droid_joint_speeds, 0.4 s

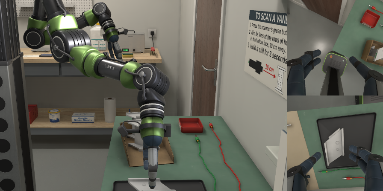R joints 48 25 62 -33 -61 -124, 429 -687 971, 0 0 -100, 9 100 0, 70, tips 0 -44 145, 12 43 147, -12 43 147. L joints -4 -21 138 33 -90 112, 375 148 1121, 23 6 -97, 26 -97 0, 72, tips 0 45 146, 12 -44 147, -12 -44 147. Torso joints 837. Base. Camera 326 -1427 1397, 11 95 -28, 99 -11 0

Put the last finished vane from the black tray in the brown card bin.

[0.00, 0.06, -0.26, -0.07, 0.16, 0.13, 0.44, 0.000, 0.000, 0.000, 0.000, 0.000, 0.000, 0.000, 0.000, 0.000, 0.00, 0.00, 0.00, 0.00, 0.00, 0.00, 0.43, 0.000, 0.000, 0.000, 0.000, 0.000, 0.000, 0.000, 0.000, 0.000, 0.000, 0.000, 0.000, 0.000]
